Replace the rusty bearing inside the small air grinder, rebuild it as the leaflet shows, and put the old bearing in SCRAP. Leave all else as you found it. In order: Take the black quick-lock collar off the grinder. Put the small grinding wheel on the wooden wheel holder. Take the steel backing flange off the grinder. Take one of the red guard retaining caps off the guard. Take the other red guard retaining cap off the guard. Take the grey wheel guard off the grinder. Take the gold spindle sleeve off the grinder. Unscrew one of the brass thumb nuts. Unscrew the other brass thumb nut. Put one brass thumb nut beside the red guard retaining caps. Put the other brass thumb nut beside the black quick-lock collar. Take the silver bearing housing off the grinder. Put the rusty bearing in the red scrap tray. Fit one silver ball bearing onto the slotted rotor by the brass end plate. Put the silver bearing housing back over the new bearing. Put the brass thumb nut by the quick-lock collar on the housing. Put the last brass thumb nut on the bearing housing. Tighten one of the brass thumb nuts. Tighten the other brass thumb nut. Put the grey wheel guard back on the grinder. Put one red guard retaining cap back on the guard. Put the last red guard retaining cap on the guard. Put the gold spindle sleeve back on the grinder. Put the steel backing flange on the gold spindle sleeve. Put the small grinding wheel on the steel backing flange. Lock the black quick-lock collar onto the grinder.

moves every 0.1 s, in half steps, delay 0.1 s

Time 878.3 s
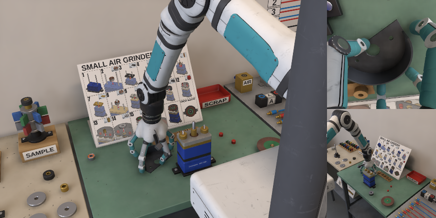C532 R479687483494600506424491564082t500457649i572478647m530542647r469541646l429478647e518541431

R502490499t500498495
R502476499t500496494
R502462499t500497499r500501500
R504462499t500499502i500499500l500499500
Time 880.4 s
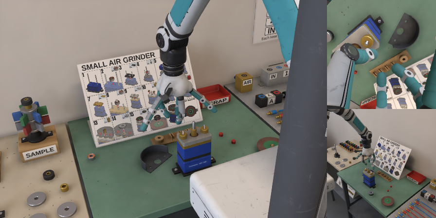C532 R505643474500600501465499594032t500479645i612463629m515521645r485521645l389464630e540508411

R561496480t500503499i499500501m497497499r503497499l499500500
R538524487t500515492i496501503m491488493r509488494l501500502
R517546495t500499501i501500499m499499501r500499501l499500500
R506556498t500500501i502500498m499498500r501499500l502500501
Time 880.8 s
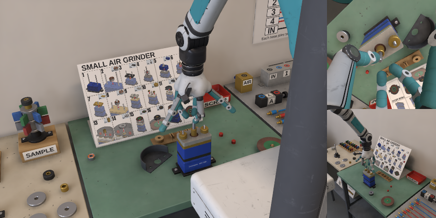C532 R513647471500600500464500593017t500486642i608465633m510514643r490515643l388464630e543507411

R502548499t500490505m504505504r496505504l500500499
R501530497i504499496
R503512497501500502500i502499497r498502501
Rl499500500
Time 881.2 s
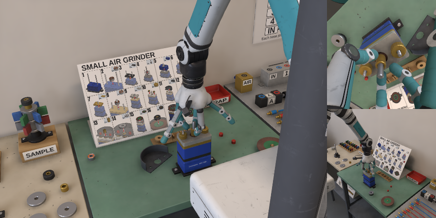C532 R513654471500600500464500593031t500476646i609465633m513518647r486519647l388464629e540510415

Rl500500501
Ri502499498l500500501
Rt500502500i505498495m499498500r501499500
Rt500505500m497496500r503496500
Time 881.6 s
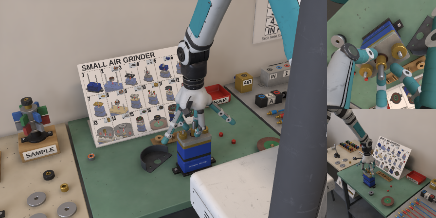C532 R513654471500600500464500593030t500477647i608465634m513518647r486519646l388464630e541510415

Rt500509500m495493500r505493500
Rt500510500m497496500r506491500l499500499
Rt500505500m496495500r503496500
Rt500504500m497496500r503496500
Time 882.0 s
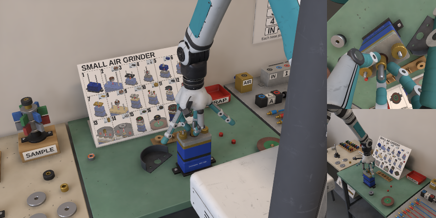C532 R513654471500600500464500593016t500485647i609464633m510513647r490513647l389464631e541510415

Rt500504498i503499497m497497498r502497498
Rt500508495i501500500m496495496r505494496l502500501
Rt500509494i497501503m496494495r505493495l505501504
Ri494502504r505493495l507502506
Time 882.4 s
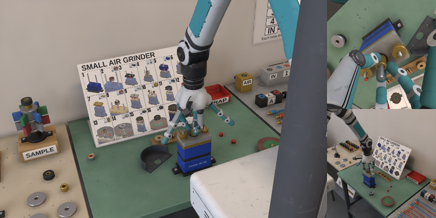C532 R513654471500600500464500593014t500486646i608465633m509512647r491513647l393465634e541511415

Ri494502505l505502504
R502492499i494502505l503501503
R502484499i494502504l503501502
R502476499i496501503
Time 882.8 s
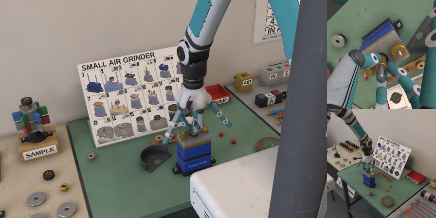C532 R513653471500600500464500593013t500486646i601467639m509512646r491513647l398467639e541510415

R502468499
R504458499i497501502
R504450499i499500500
R502454499
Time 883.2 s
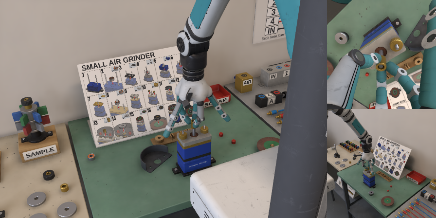C532 R513645471500600500464500593013t500486646i597468642m509512646r491513647l403468642e543506410

R502466499i499500500m495495497
R502482499i496502502
hold
R504498499i495502503r504492495
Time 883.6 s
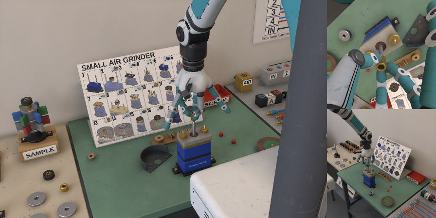C532 R513641471500600500464500593014t500486646i595469642m509512647r491513647l403468642e544504407

Ri495502502
hold
hold
R484494491
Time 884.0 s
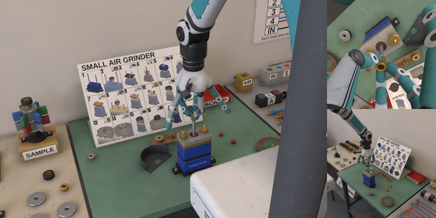C532 R513640471500600500464500593013t500486646i590471644m508512646r490512646l403468642e545504407

R461492483
R438500473
R422514467
R415526465
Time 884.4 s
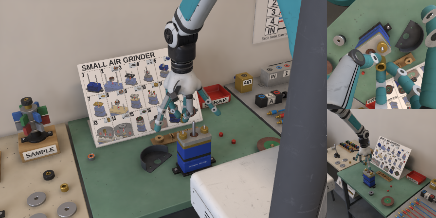C532 R501641466500600500464500593013t500486646i590471644m508512646r490512646l403468642e539505406

R415536465
R419546466t500510495i499500501m496494496r506492495
R424552466t500511494m495493495r507491494
R427560469t500512493m495492494r508490493
